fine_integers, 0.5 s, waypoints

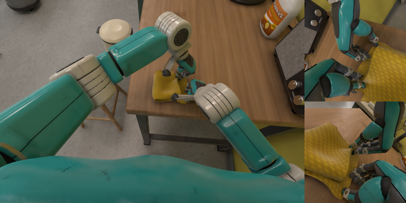R 319 -82 13, 3 21 -98, 99 -15 0, 17, tips 10 18 82, 14 44 83, 2 45 83, -8 44 81, -18 46 72. L 370 -55 33, 7 26 -96, 3 96 26, 0, tips 9 -27 83, 15 -34 83, 1 -32 84, -9 -29 81, -17 -30 72. Camera 107 4 415, 41 4 -91, 8 -100 0
31904,-8201,1290,-22669,-19570,-2420,1704,988,1753,8196,1382,4419,8286,249,4474,8301,-827,4440,8067,-1823,4604,7213,37015,-5480,3331,661,30471,4037,0,869,-2650,8317,1524,-3366,8312,100,-3245,8371,-889,-2936,8073,-1740,-3026,7249

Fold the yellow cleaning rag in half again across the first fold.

31872,-8205,1070,-22663,-19596,-2404,2032,814,1552,8291,1362,4494,8265,251,4480,8300,-822,4503,8042,-1817,4592,7212,36613,-6706,3066,666,30470,4030,0,1394,-5811,6565,1112,-1604,7413,396,-2338,7834,-860,-2860,8036,-1731,-3021,7257
